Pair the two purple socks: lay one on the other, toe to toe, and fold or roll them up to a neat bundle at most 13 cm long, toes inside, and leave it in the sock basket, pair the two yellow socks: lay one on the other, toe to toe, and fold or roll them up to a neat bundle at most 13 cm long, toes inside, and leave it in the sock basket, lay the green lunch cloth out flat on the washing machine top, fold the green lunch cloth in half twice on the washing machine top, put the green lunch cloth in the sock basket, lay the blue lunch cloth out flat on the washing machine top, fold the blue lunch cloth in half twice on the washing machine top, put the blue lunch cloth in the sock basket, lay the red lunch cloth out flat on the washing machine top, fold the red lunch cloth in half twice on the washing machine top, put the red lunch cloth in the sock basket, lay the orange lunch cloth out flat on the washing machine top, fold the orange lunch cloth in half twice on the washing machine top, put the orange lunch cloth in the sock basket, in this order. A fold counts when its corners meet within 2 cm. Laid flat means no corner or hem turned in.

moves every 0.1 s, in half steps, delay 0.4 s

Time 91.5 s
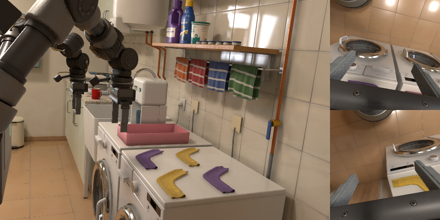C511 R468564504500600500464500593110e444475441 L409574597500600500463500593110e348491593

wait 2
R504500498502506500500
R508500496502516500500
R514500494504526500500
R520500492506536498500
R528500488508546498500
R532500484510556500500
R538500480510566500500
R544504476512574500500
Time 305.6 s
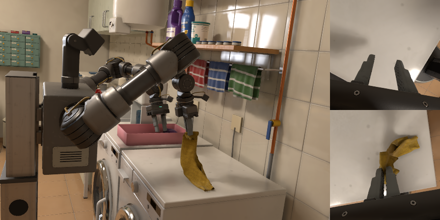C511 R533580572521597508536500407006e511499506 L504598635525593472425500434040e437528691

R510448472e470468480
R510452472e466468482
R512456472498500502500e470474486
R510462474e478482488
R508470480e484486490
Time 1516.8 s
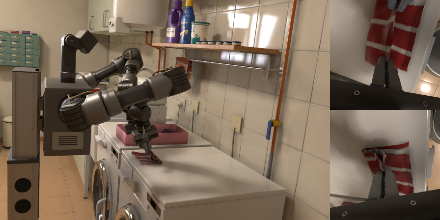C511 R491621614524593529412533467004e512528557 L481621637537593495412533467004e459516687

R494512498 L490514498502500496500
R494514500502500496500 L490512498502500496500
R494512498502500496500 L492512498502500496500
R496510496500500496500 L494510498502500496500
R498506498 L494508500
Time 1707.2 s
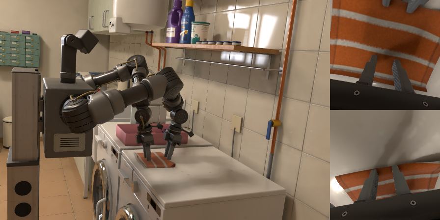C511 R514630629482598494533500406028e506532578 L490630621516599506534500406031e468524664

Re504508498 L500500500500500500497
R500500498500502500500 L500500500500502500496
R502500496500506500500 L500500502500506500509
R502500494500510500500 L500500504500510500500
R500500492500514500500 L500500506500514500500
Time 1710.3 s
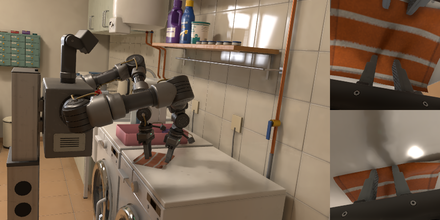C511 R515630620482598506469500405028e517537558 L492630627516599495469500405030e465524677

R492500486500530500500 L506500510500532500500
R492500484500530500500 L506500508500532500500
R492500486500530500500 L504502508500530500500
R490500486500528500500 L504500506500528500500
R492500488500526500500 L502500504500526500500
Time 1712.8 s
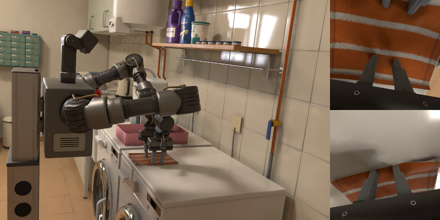C511 R502630607494598518406500465030e523543539 L493630630506599484406500465030e462524684

R482500494500504500500 L488500494500504500500
R482500492e498492500 L486500494
R484500492500502500500 L484500494
R486500494500502500500 L484500494498502500500
R488500496 L488500496
R492500498 L492500498500502500500
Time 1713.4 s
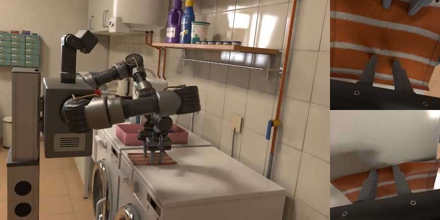C511 R499630606494598518406500467030e523542539 L491630630506599484406500467030e462523684

hold
L498500498
R500498498 L500498498
R500494500 L500494500
R500488500500502500500 L500488500
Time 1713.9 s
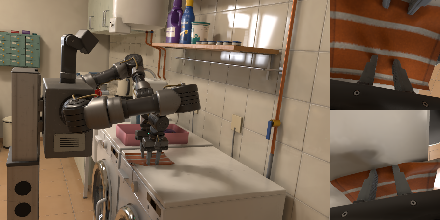C511 R497630605494598518405500468030e523542539 L489630629506598483405500468030e462523684

R498484500 L498484500
R498480500 L498482500
R500480500 L500480500500500500503
R500478500 L500476500
R500476498500498496504 L498474500502500498504
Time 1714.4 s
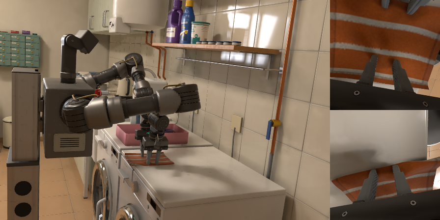C511 R497629605494598518405500468030e522540539 L489629628506598483405500468030e461522684

R498470498500498494500 L496470502504498494500
R498466498502500492506 L494468502506498492500
R496464498502500490500 L492466504506498490500e480462488
R498464496502498488500 L494464502506498490504
R496468496502498488500 L494468502506498492500
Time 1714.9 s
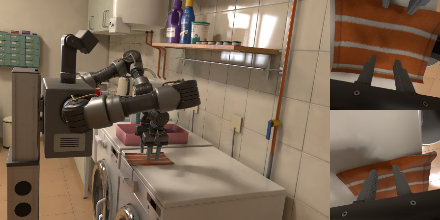C511 R496624605495598519405501468030e521537538 L488624628506599484405501468034e459518684

R498472498502498490504 L494472502506500492500
R498480498502500494500 L496480502504500494500
R498486498500500496500 L498484502502500496500
L498492502502500498500
L500498500502500498503
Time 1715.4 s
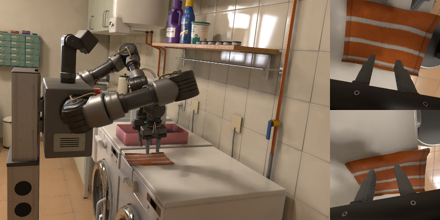C511 R496615604504598520406511467040e518528538 L487615629515598490406510467038e453508681

R500500500 L500500500
hold
hold
hold
L500500500
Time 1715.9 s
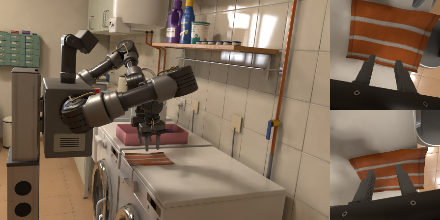C511 R495612604507598521407514467040e517526538 L486612630518598491407514467038e452506681

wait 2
B497500501
B488500501
R498498500 B476500500
R494496498502500498500 L494496498500500500500 B464500500
B453500500
B444500500
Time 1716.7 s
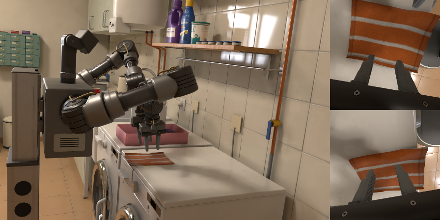C511 R495613604507598521407513467040e516526538 L486612629518598492407514467041e450507680

B438500500
L498500500 B435500500
B436500500
B438500500
B443500501
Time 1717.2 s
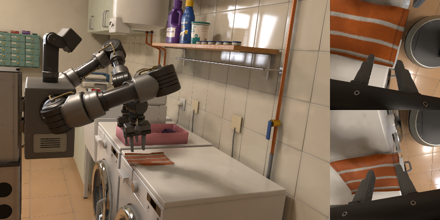C511 R476612596507597521407514467040e498526530 L467612622517598491407514467041e433507673

B451500501
B462500500
B475500500
B487500500
hold
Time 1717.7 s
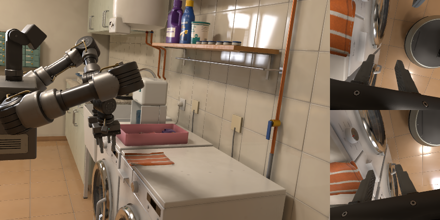C511 R443612583507597521407514467040e463526516 L433612609518598492407514467041e397507659

hold
hold
hold
hold
R500504500 L500504500
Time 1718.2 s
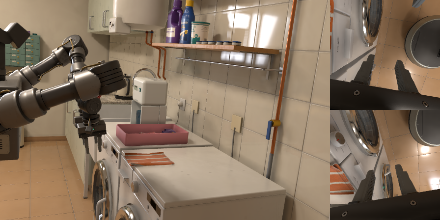C511 R435612580507597521407514467040e457526514 L425612605518598492407514467041e391507657

R500518500e500518500 L500518500e500518500
R500534500e500534500 L500534500e498534500
R500548500e500546500 L500548500e500546500
R500554500e502552502 L500554500e506552500
R500552500e502550502 L500552500e506550500
